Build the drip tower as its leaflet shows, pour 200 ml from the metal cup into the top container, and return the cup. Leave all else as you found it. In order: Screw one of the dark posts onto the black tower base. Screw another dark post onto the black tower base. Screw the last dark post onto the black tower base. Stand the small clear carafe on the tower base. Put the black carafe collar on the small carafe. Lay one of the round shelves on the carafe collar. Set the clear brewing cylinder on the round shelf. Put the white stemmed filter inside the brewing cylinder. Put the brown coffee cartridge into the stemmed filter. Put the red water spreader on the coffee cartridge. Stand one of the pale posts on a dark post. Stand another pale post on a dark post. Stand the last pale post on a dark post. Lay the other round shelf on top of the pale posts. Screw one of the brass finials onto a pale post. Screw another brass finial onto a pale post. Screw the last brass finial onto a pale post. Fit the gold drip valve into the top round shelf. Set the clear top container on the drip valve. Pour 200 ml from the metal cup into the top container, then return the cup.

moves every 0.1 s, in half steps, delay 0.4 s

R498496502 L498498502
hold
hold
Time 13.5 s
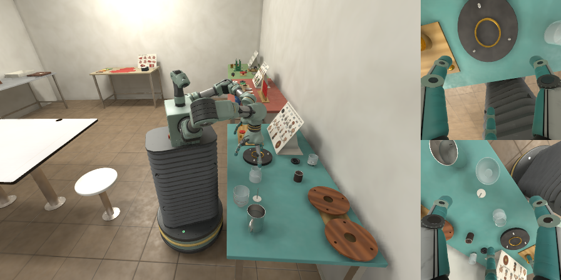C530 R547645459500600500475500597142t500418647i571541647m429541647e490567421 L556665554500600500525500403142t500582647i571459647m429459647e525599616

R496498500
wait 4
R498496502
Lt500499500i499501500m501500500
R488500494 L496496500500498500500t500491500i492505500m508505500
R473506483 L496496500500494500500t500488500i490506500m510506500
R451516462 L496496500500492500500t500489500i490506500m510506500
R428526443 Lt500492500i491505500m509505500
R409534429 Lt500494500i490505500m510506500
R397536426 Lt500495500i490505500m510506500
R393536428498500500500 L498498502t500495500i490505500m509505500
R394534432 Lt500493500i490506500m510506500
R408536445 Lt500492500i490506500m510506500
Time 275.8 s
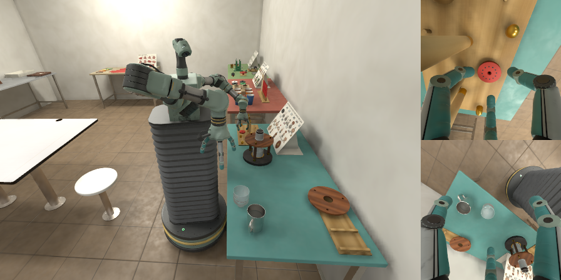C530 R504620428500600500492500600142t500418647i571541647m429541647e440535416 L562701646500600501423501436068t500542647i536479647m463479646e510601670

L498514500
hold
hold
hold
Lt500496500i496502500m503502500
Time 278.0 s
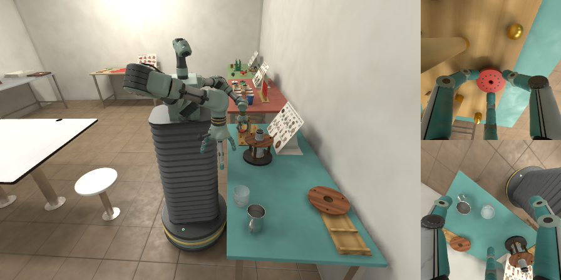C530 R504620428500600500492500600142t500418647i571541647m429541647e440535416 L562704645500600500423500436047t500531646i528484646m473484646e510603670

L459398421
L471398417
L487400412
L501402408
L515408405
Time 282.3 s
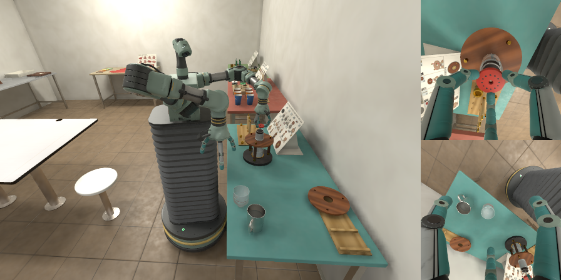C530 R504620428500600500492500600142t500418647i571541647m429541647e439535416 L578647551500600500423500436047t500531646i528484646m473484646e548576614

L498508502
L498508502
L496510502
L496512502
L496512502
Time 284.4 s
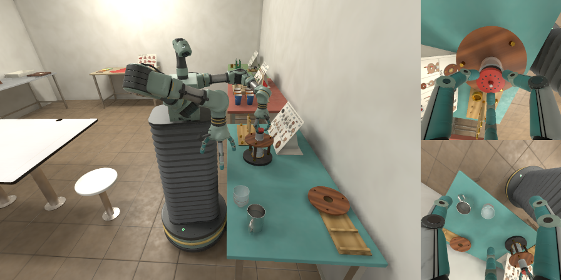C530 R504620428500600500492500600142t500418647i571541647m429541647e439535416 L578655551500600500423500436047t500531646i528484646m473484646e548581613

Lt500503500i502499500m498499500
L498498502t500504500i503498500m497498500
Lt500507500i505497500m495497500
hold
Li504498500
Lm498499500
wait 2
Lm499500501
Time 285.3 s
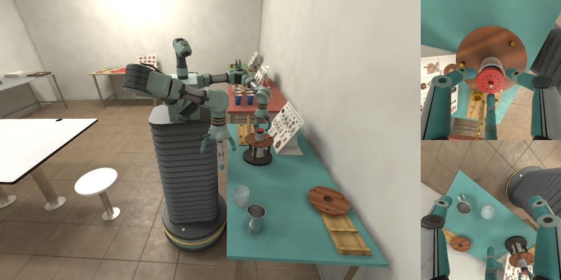C530 R504620428500600500492500600142t500418647i571541647m429541647e439535416 L578655551500600500423500436062t500539646i533480646m467481646e548581613

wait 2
L496480502
L496462506500498500500
L497444522500490500500
L496438544500482500500t500496501i497502501m504502500
L497442578500476500500t500489501i490506501m511506500
L496452606500472500500t500488500i490506500
L498472626500468500500t500492500i490506500m510505500
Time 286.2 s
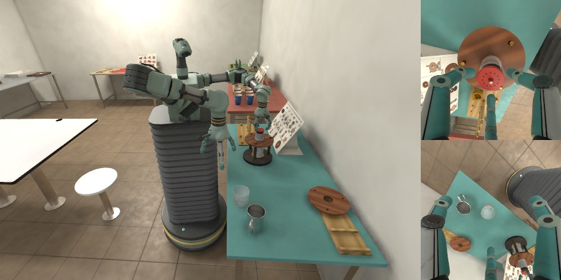C530 R504620428500600500492500600142t500418647i571541647m429541647e439535416 L578651551500600500423500436065t500540646i535480646m465480647e548579613

L499492632500466500500t500492498i491505497m509505497
L501516632500466500500t500497500i497502500m503502500
L499532628500466500500t500492498i492505497m508505497
L496544626500466500500t500487495i484509493m516509493
L496548626500466500500t500501501i501499501m499499501
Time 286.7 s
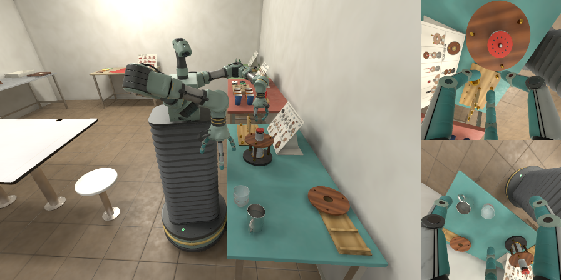C530 R504620428500600500492500600142t500418647i571541647m429541647e439535416 L578642569501600500437500423041t500528647i525486647m476486647e543572628

L494550626500468500500t500505502
L494552626500468500500
L494554626500466500500
L494554622500466500500
L494556618500468500500
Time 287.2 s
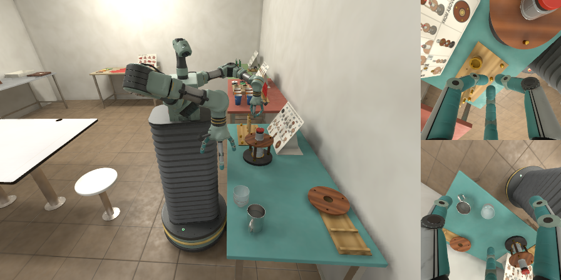C530 R504620428500600500492500600142t500418647i571541647m429541647e439535416 L578650596500600500458500409019t500519645i514492644m486492644e534576647

L494556608500470500500m499500500
L493550586500476500500
L494542560502482500500
L497526532
L498512514
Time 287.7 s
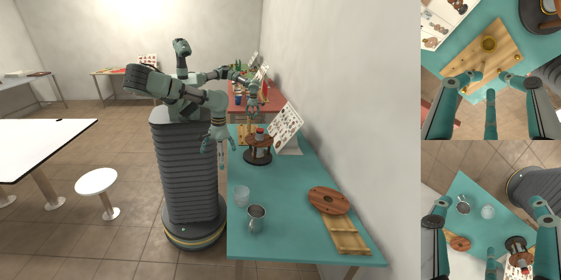C530 R504620428500600500492500600142t500418647i571541647m429541647e439535416 L577661621500600500480500402034t500525647i522487647m479487647e523583661

L498500504
hold
hold
hold
L498498500
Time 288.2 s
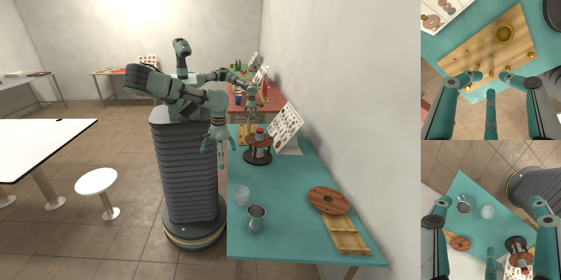C530 R504620428500600500492500600142t500418647i571541647m429541647e439535416 L576669631500600500490500400035t500525647i522487647m478487647e518588665

hold
L498498498
L498498498
hold
hold
L498498500
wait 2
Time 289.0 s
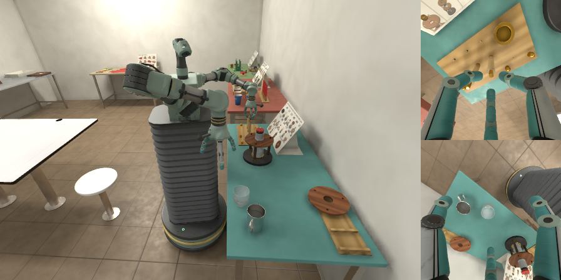C530 R504620428500600500492500600142t500418647i571541647m429541647e439535416 L576668631500600501490501400035t500525647i522487647m478487647e518588665

L498512500
L500528500
L500544500
L500550500
L498550502
L498546502
L496538502
L498528500
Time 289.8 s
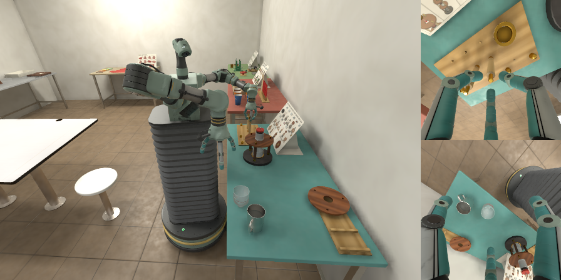C530 R504620428500600500492500600142t500418647i571541647m429541647e439535416 L576673631500600500490500400035t500525647i522487647m478487647e519590665

L498516500
L498506500
hold
hold
hold
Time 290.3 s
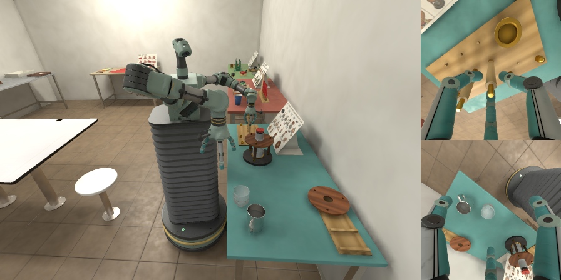C530 R504620428500600500492500600142t500418647i571541647m429541647e439535416 L576682631500600500490500400035t500525647i522487647m478487647e520596663

Lt500495500i496502500m504502500
Lt500488500i490506500m510506500
Lt500494498i492505497m508504497
Lt500498500i498502500m502501500
Lt500498499i498501499m502501499
Lt500488496i487507494m513508494
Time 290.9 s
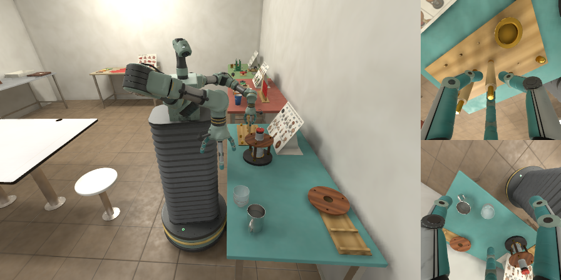C530 R504620428500600500492500600142t500418647i571541647m429541647e439535416 L576683631500600500490500400031t500523647i521488647m479488647e520596663

Lt500479490i476514485m524514485
Lt500477486i472516479m528516479
Lt500478487m527516480
Li473516480
hold
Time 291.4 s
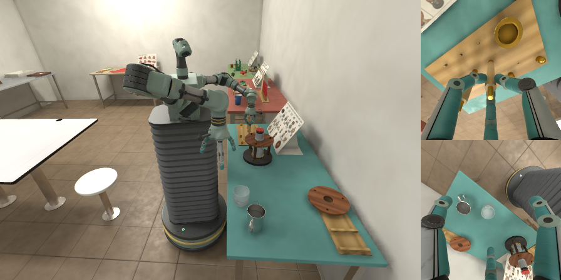C530 R504620428500600500492500600142t500418647i571541647m429541647e439535416 L576683631500600501490500400015t500515646i514492646m486492646e520596663

hold
L498480500
L498464500
L498448494
L495440484
L493432460
L488426436
L485422414498500500500
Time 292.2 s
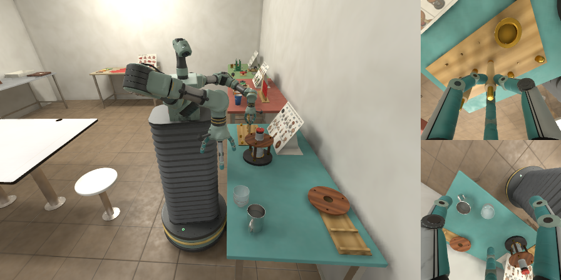C530 R504620428500600500492500600142t500418647i571541647m429541647e439535416 L576682631500600501490501400013t500514645i513492645m487492645e520595663

L480420401
L480418395
L478420393
L476422391
L474424391
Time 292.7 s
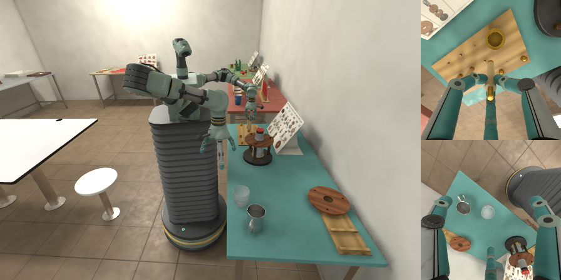C530 R504620428500600500492500600142t500418647i571541647m429541647e439535416 L575668622500600500490500400013t500514645i513492645m487492645e521588663

L474424389
L472426391
L470428389
L468430389
L468436385
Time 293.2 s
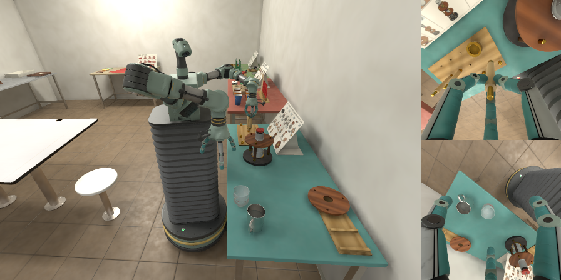C530 R504620428500600500492500600142t500418647i571541647m429541647e439535416 L571651599500600500490500400013t500514645i513492645m487492645e529580655

L470440383500500500500e543474406
L474450381
L482460377
L494478374
L506496374
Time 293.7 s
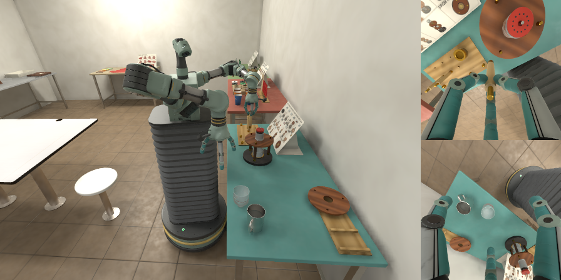C530 R504620428500600500492500600142t500418647i571541647m429541647e439535416 L566637576500600500490500400013t500514645i513492645m487492645e538571640

L520520381
L528536395
L527544425
L520542453
L509528480
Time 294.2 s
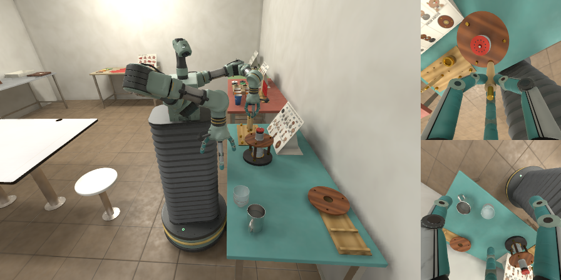C530 R504620428500600500492500600142t500418647i571541647m429541647e439535416 L563630552500600500490500400013t500514645i513492645m487492645e546568617

hold
L498502500
hold
Li474517480m527515480
hold
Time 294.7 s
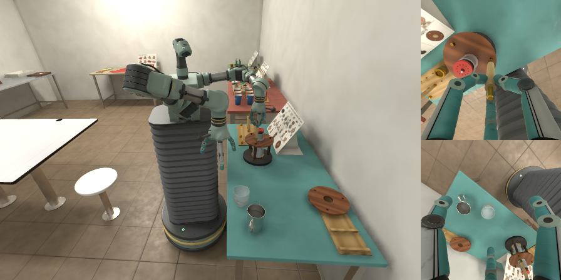C530 R504620428500600500492500600142t500418647i571541647m429541647e439535416 L568638533500600500490500400013t500514645i513492645m487492645e549573601

hold
hold
L496496506
hold
hold
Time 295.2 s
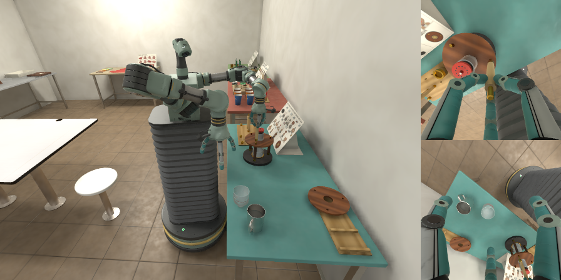C530 R504620428500600500492500600142t500418647i571541647m429541647e439535416 L568639533500600500490500400013t500514645i513493645m487492645e549574601

L498496502
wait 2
L498500502
L498504502
L498510502
L498510500
L498510500
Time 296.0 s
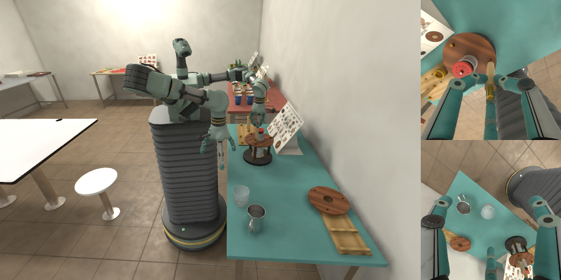C530 R504620428500600500492500600142t500418647i571541647m429541647e439535416 L568639533500600500490500400013t500514645i513493645m487492645e549574601

L498508500
L496508502
L496508502
L496510502
L498510502
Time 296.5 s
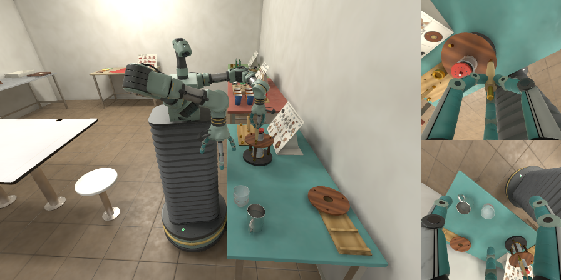C530 R504620428500600500492500600142t500418647i571541647m429541647e439535416 L569641533500600500490500400013t500514645i513493645m487492645e549575601

L498512502
L498512502
L498512502
L498510502
L498508502
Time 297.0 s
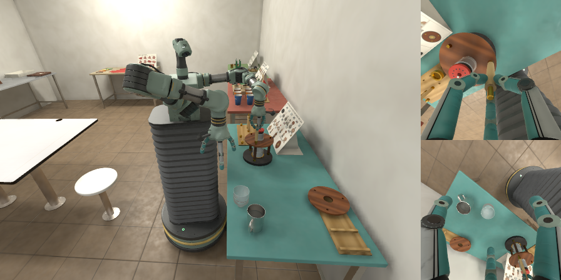C530 R504620428500600500492500600142t500418647i571541647m429541647e439535416 L568643533500600500490500400013t500514645i513493645m487492645e549577601

L496506502
L496504502
hold
L498498502
hold
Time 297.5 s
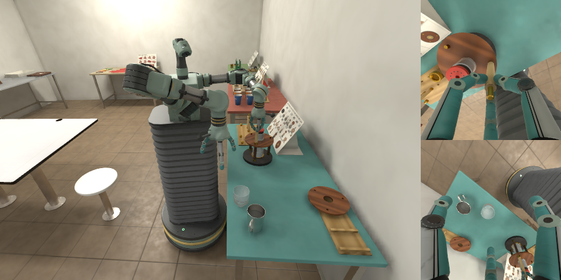C530 R504620428500600500492500600142t500418647i571541647m429541647e439535416 L569646533500600500490500400013t500514645i513493645m487492645e549578601

hold
hold
hold
hold
Lt500488494i484510491m515509491
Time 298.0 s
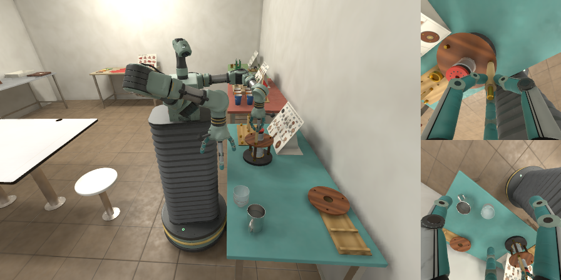C530 R504620428500600500492500600142t500418647i571541647m429541647e439535416 L569646533500600500490500400013t500514645i513493645m487492645e549578601

Lt500499499i498501499m502501499
Lt500501500i501499500m499499500
Lt500502500i502499500m498499500
Lt500503500i503499500m497498500
Lt500506500i505497500m495497500
Lt500507500i506497500m494497500
Lt500505501i504497501m496498501
Lt500503501
Li501499501
hold
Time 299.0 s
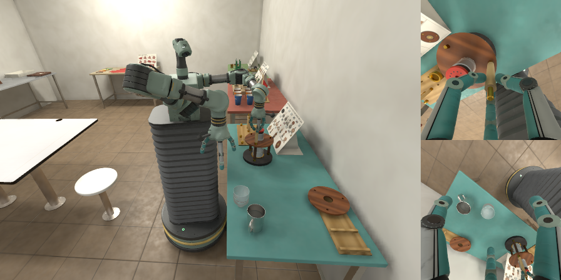C530 R504620428500600500492500600142t500418647i571541647m429541647e439535416 L568646533500600500490500400020t500518646i516491646m484490645e549579601

hold
L498480504t500501500i501500500m499499500
L498462504
L498444502
L496438502t500501500m499500500
L496434504
L498432508
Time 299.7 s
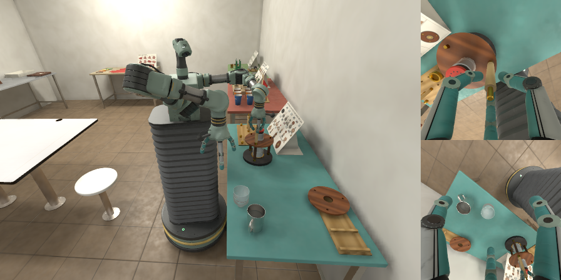C530 R504620428500600500492500600142t500418647i571541647m429541647e439535416 L568646533500600500490500400032t500524647i521488647m479488646e549578601

L501438528
L502444552
L505458586
L508472614
L511488632
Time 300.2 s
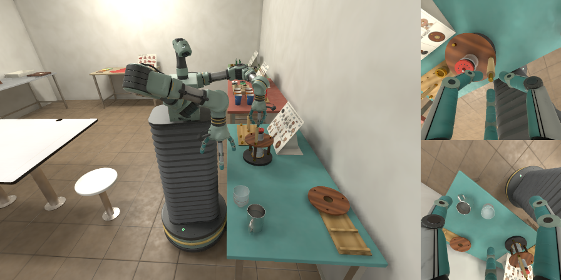C530 R504620428500600500492500600142t500418647i571541647m429541647e439535416 L568635533500600500490500400035t500525647i522488647m478487646e548570601

L511502636
L511516636
L513526632
L513540630e465534597
L510550626
